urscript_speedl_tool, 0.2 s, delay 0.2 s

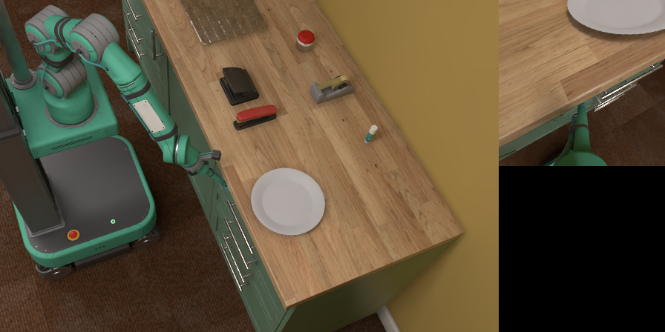R 102 1694 877, 55 83 4, 8 0 -100, 40. Camera 2485, 9 87 49, 100 -10 0

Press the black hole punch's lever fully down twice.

speedl(in_tool([-0.007, 0.005, -0.216, 0.00, -0.04, -0.08]), a=5)
rq_move(0)
